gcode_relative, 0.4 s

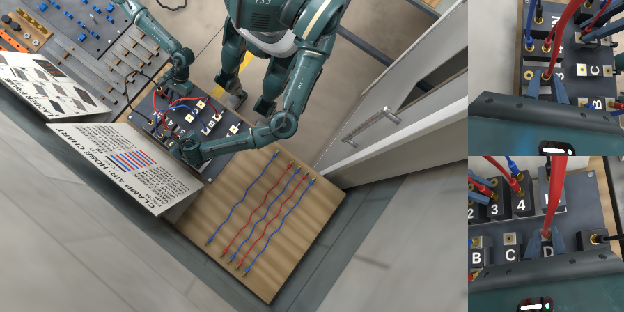R 447 -102 65, 59 5 -80, 9 -100 0, 21. L 545 13 79, -11 -60 -79, -98 17 0, 21. Base. Camera 640 366 1208, -15 -12 -98, -62 79 0

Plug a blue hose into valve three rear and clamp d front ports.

T1 G91 G1 X-8.1 Y-0.4 Z8.7
T2 G91 G1 X1.0 Y18.6 Z15.6 A0.8 B0.0 C0.9 S21.1
